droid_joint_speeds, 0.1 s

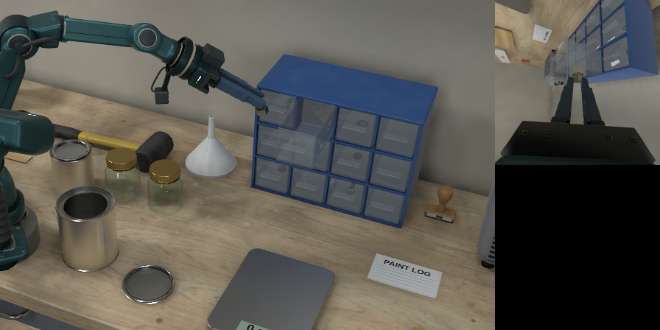R joints 4 17 85 -23 21 32, 474 -103 1166, 82 -20 -53, 28 96 8, 14. Camera 2 -1109 1782, 34 75 -57, 92 -39 4

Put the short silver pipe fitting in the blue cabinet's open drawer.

[0.07, 0.91, -1.49, 0.35, 0.54, -0.03, 1.00]
